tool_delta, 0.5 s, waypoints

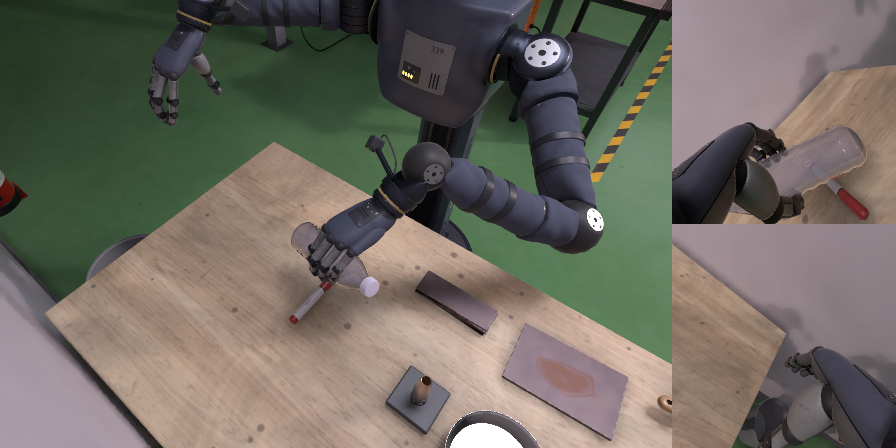R -278 486 688, 0 100 0, -63 0 -78, 96, tips 15 -12 123, 21 106 124, 4 106 125, -13 107 122, -28 104 102. L -10 604 405, -24 96 -12, 83 27 48, 52, tips 15 -13 124, 20 -81 125, 4 -80 125, -13 -78 122, -28 -78 109. Camera 748, -1 78 62, 100 1 0

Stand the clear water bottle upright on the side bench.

R500500500 L620499488522464554485t500477496i500514498m500504499r500504499l500501500
